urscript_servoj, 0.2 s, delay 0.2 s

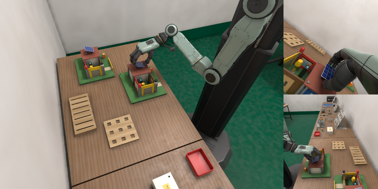R joints 96 3 113 51 -84 -56, 216 -472 938, 31 -21 -93, 79 -48 38, 54, tips 19 19 149, 31 93 150, 8 93 150, -13 52 68. Torso joints 680. Base. Camera 914 95 1675, -52 -41 -75, -63 78 1
servoj([1.6836, 0.0528, 1.9706, 0.8888, -1.4583, -0.9772])
rq_move(135)
set_thumb([0.019, 0.019, 0.149])
set_index([0.031, 0.093, 0.150])
set_middle([0.008, 0.093, 0.150])
set_ring([-0.013, 0.052, 0.068])
set_torso([0.680])
set_base([0.000, 0.000, 0.0000])

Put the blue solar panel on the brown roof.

servoj([1.6832, 0.0529, 1.9694, 0.8882, -1.4576, -0.9776])
rq_move(110)
set_thumb([0.019, 0.014, 0.149])
set_index([0.030, 0.098, 0.150])
set_middle([0.008, 0.098, 0.150])
set_ring([-0.013, 0.051, 0.074])
set_base([0.000, 0.000, -0.0005])
